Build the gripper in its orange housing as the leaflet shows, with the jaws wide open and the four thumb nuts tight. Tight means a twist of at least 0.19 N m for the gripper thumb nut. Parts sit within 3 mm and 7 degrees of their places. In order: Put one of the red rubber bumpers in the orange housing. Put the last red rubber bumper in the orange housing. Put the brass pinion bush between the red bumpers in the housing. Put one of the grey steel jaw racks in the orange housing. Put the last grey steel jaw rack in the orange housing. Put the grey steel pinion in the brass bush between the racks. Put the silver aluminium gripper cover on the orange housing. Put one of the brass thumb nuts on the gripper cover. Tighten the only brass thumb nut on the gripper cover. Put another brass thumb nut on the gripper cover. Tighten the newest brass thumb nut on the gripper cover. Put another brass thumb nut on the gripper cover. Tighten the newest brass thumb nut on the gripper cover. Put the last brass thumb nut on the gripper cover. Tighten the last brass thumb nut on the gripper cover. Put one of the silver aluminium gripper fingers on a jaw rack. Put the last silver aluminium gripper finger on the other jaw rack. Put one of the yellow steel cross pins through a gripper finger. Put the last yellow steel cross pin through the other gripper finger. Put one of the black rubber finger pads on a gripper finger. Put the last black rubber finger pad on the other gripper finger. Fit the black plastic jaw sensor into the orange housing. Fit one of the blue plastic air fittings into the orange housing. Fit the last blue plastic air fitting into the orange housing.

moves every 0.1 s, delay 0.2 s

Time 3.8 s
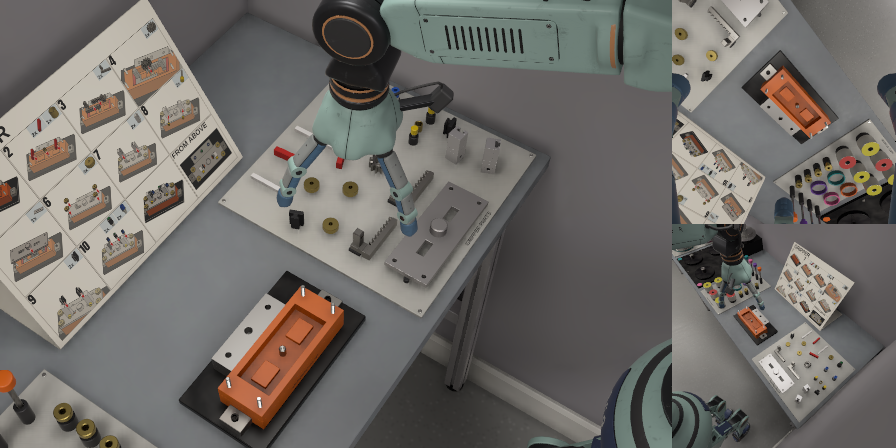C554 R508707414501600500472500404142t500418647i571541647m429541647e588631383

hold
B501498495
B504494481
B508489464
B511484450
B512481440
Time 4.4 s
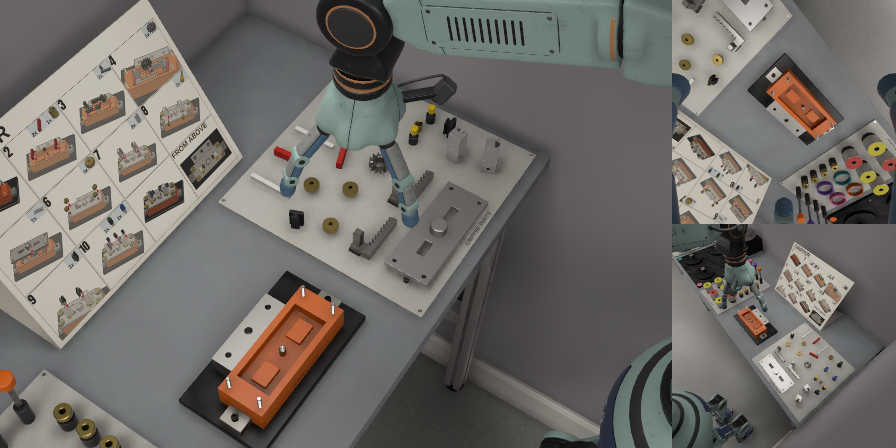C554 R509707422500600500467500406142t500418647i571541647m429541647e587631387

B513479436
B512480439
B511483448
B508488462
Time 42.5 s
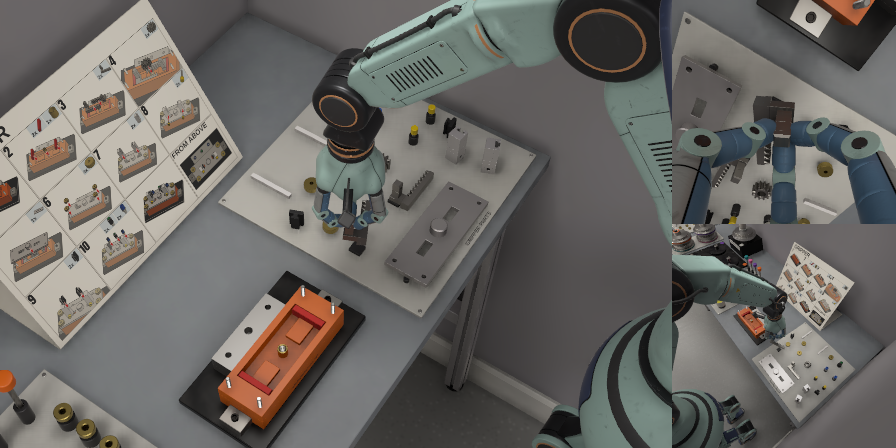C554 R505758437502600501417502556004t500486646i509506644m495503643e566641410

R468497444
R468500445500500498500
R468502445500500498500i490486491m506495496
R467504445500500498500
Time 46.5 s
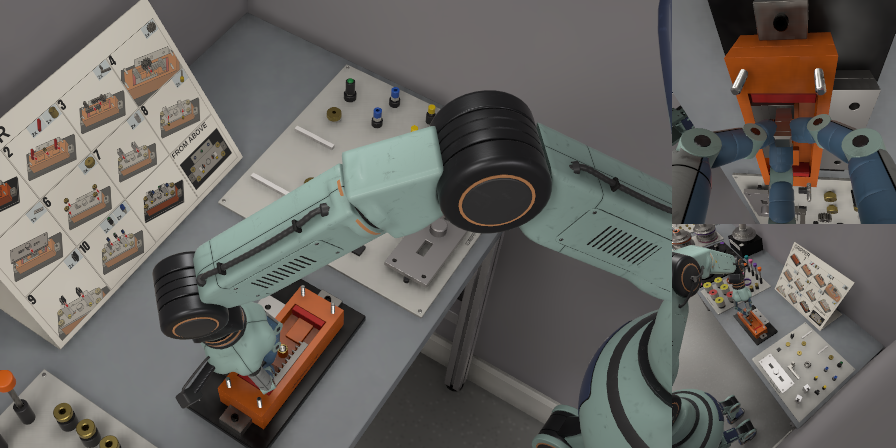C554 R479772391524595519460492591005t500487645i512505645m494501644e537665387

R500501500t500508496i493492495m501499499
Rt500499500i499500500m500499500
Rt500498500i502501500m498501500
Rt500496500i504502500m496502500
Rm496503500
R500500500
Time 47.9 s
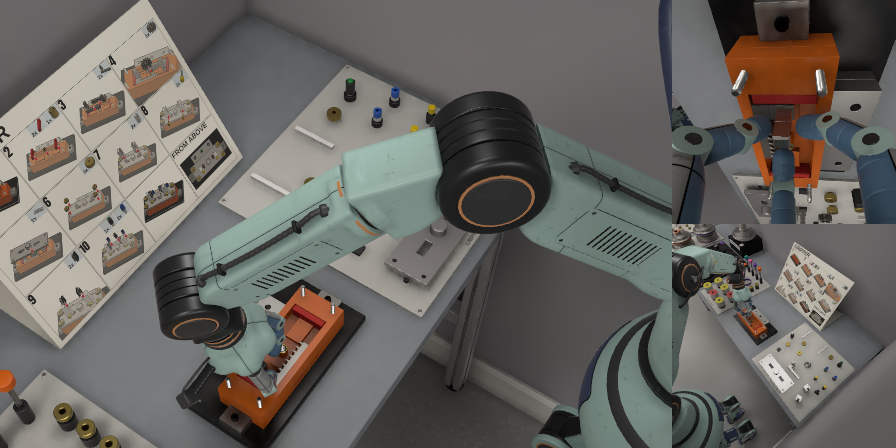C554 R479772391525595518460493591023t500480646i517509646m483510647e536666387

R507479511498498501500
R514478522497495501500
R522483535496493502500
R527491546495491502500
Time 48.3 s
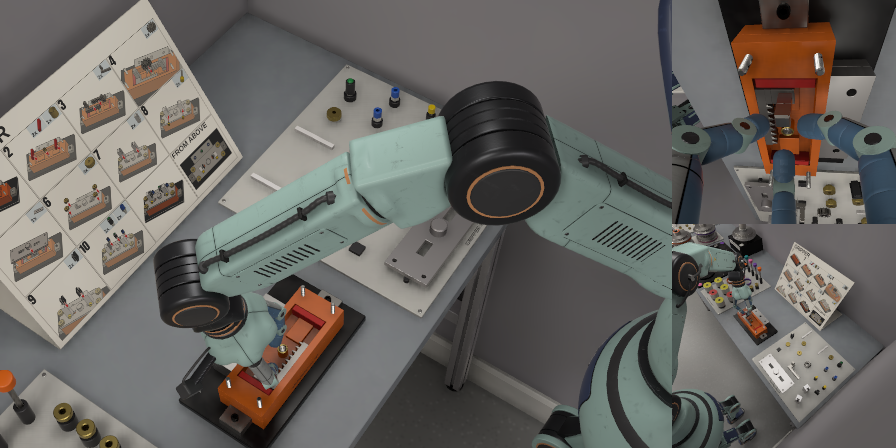C554 R481765394523596517458494590026t500479646i518510646m482510647e542659390

R529497550495490502500
R530499551495490503500
R531501551495490503500
R531502551496489503500
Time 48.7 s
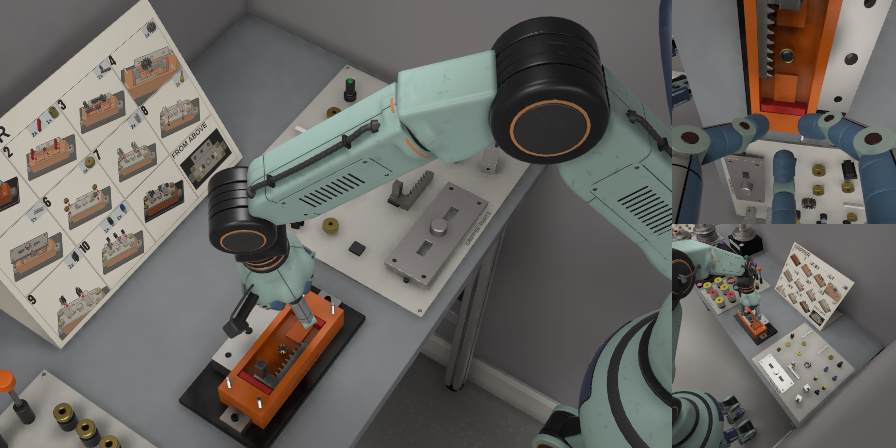C554 R492762413518598512446499584026t500479646i518510646m482511647e553649401

R531502551496489503500
R530501550496489503500
R530501551496489504500
R530502550496489504500
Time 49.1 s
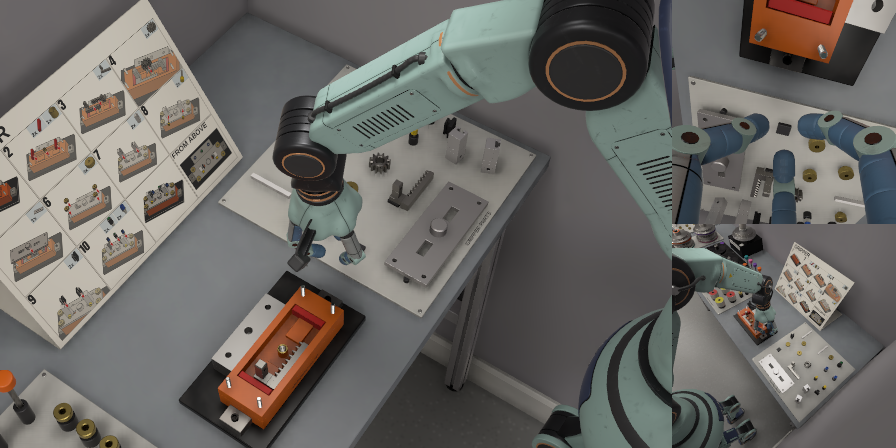C554 R506763435511599507433502574026t500479646i518510646m482511647e562644410

R531503550497490504500
R530505549497491503500
R526512543498492503500
R520518534499493502500
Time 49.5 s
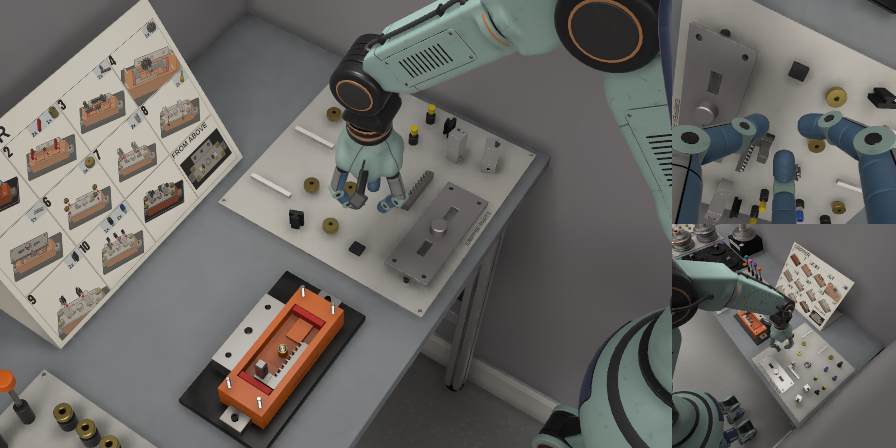C554 R519764457504600502422502563026t500479646i518510646m482511647e569643420

R513519521499495501500
R505517508
R501510501
R500504499
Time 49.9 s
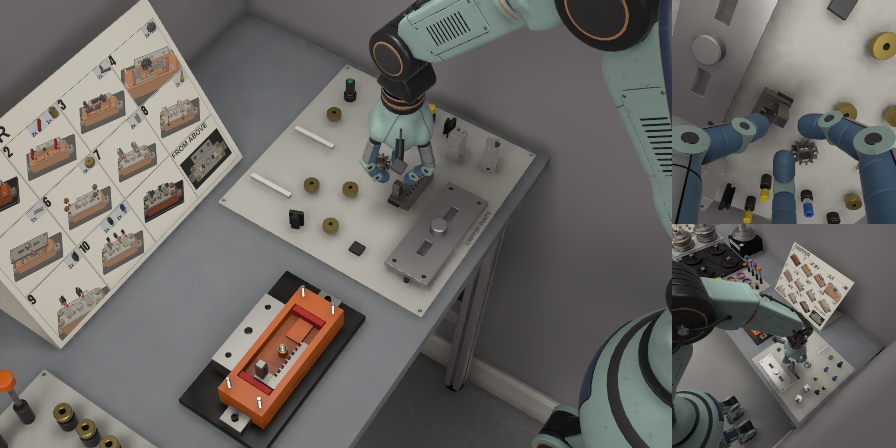C554 R526771469501600499417501556026t500479646i518510646m482511647e569647427

hold
hold
R499507500500499501500
R499513501
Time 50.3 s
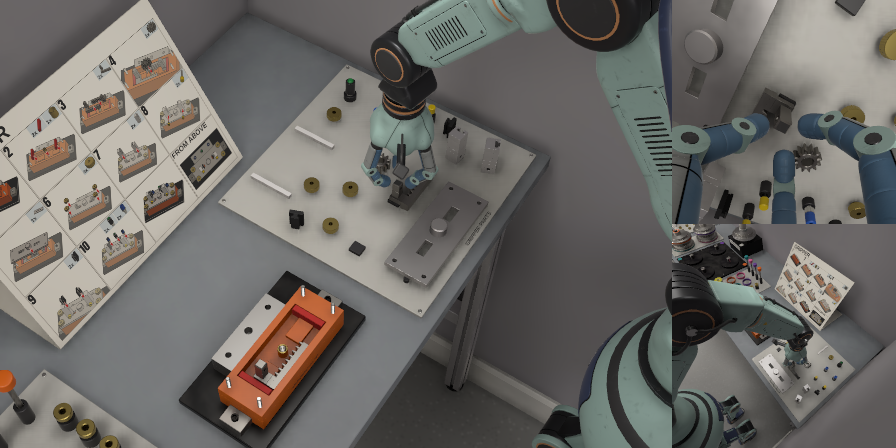C554 R526773469501600499417501556026t500479646i518510646m482511647e568647428

R500515501
R500513500
R501507499
hold
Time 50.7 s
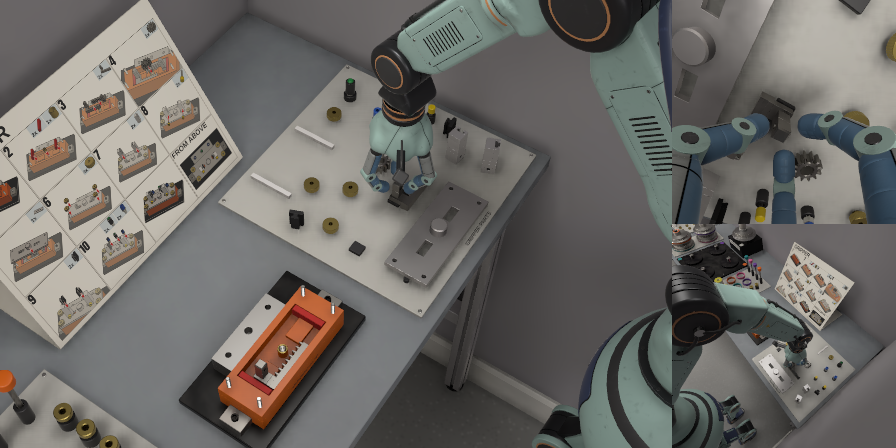C554 R526778470500600499417501555026t500479646i518510646m482511647e566650430

R500500500
hold
Rt500506500i496498500m505497500
Rt500503500i499500500m502499499
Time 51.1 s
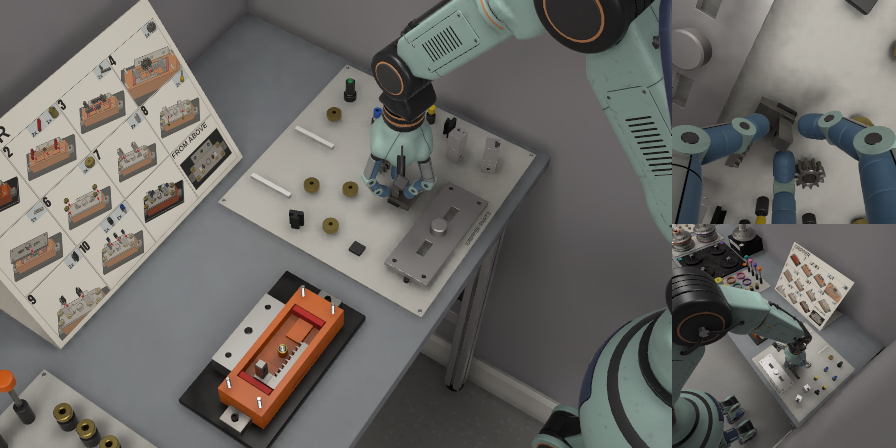C554 R526779469500600499417500555026t500479646i518510646m482511647e566650430

Rt500506498i493496497m508495496
Rt500505500i496498500m504498500
Rt500504500i498499501m502499501
Rt500497501i499499502m496502502
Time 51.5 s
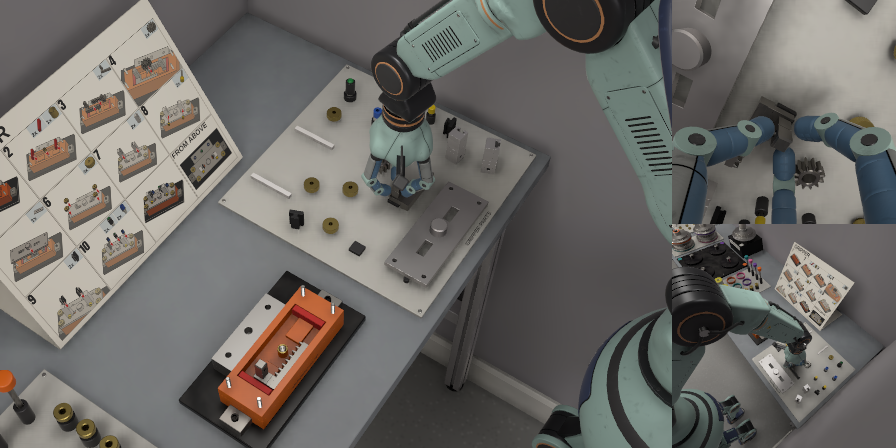C554 R526779469500600499417500555014t500485646i513508645m488507645e566650430

Ri497498500
Rt500501500m500499500
Rt500508497i493496496m509495496
Rt500513494i487493491m517491491
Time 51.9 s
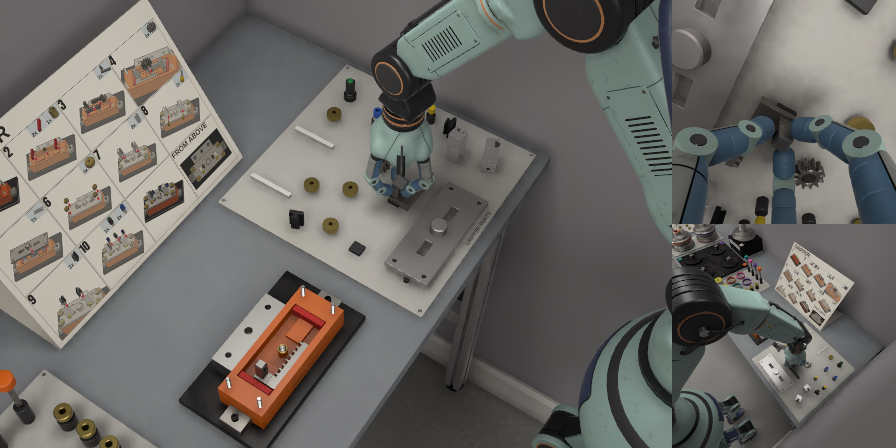C554 R526779469500600499417500555016t500483647i512507647m485509647e566650430

Rt500512494i486492491m516491491
Rt500509496i490494494m512493494
Ri490495494
Rt500509496i489495494m512493493
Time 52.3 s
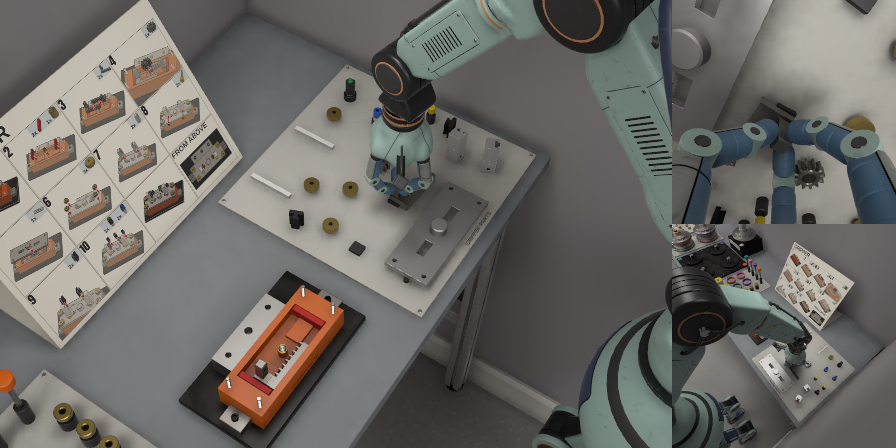C554 R526779469500600499417500555009t500487646i510505645m488507646e566650430

Rm513493493
Rt500510495m513492492
Ri488494493
R500499500i487494493m514492492
R500492500500499500500t500511494i487494492
R500483499500496500500m515492491
R498473496500485500500
R495466491500473501500t500512494i489494494m515490490
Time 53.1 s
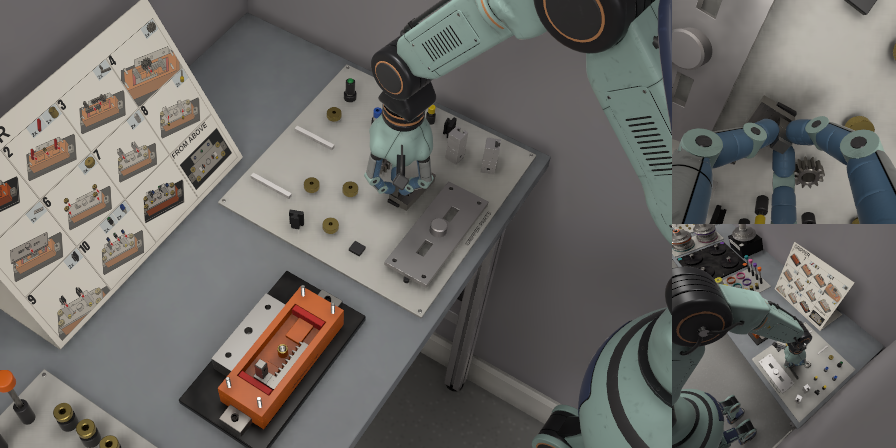C554 R526777469500600499416500554009t500487645i509505644m488507646e568648429

R491466485500462501500t500511495i497498499m511489493
R489471478500456501500t500512494i495497498m512488491
R486479474501453501500t500514493i493496496m513486490
R484485471501452501500
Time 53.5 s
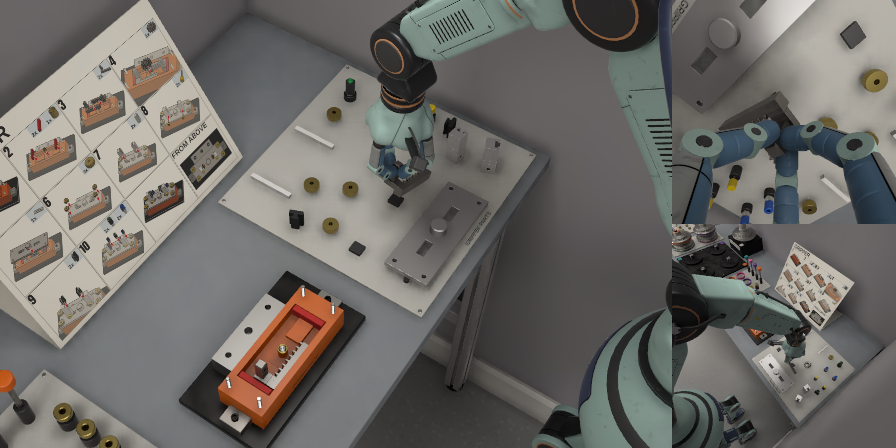C554 R523763465499600499401499512004t500488646i505503642m491508645e572641421

R482491468501452501500i494496496
R481494466501452501500t500514492m513486490
R481497465501453502500
R480498464501452502500i495497497m513485489
